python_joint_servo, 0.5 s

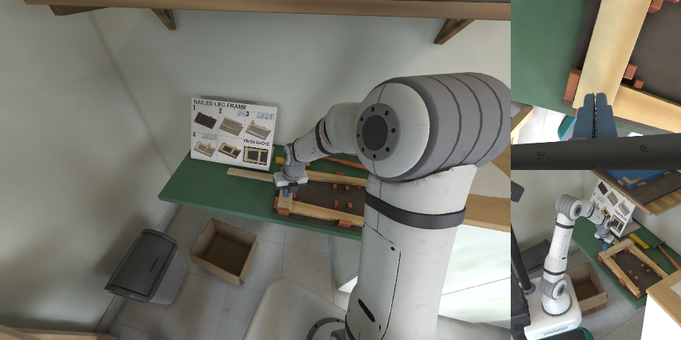R joints -38 24 118 0 34 0, 429 291 907, 5 4 -100, 62 -78 0, 2. Torso joints 477. Base. Head 29 47. Camera -7 189 1508, 60 33 -73, 49 -87 0
arm.servo_j([-0.667, 0.417, 2.057, 0.005, 0.599, -0.008])
arm.gripper.move(0.002)
torso.move(0.477)
base.move(0.000, 0.000, 0.000)
head.move(0.507, 0.821)

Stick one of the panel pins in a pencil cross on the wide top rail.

arm.servo_j([-0.674, 0.442, 2.053, 0.001, 0.608, 0.003])
arm.gripper.move(0.000)
head.move(0.509, 0.821)
